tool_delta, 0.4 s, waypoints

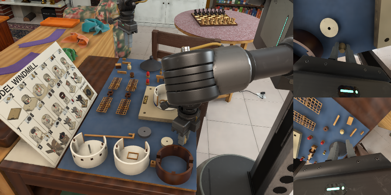R -91 499 1107, 0 100 0, -60 0 80, 24. L 142 630 568, 1 100 0, 64 -1 77, 21. Base. Camera 661, 1 61 79, 100 -1 0

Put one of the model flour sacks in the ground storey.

R500500500 L535531435500500500479 B500500500
